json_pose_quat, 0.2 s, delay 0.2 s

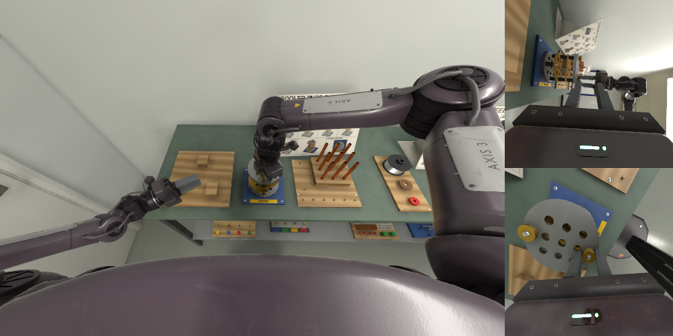R 447 -49 1017, 0 0 -100, -89 -47 0, 25. L 415 197 1051, 48 -88 0, 0 0 100, 28. Base. Head 0 56. Camera 125 2 1563, 56 0 -83, 0 -100 0
{"right": {"position": [0.447, -0.049, 1.017], "rotation": [0.000, -0.856, 0.517, 0.003], "gripper": 0.025}, "left": {"position": [0.415, 0.197, 1.051], "rotation": [0.686, 0.684, 0.177, 0.175], "gripper": 0.028}, "base": [0.000, 0.000, 0.000], "head": [-0.002, 0.978]}

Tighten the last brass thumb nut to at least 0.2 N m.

{"right": {"position": [0.448, -0.049, 1.017], "rotation": [0.001, -0.620, 0.784, 0.002], "gripper": 0.015}, "left": {"rotation": [0.686, 0.684, 0.177, 0.176]}}
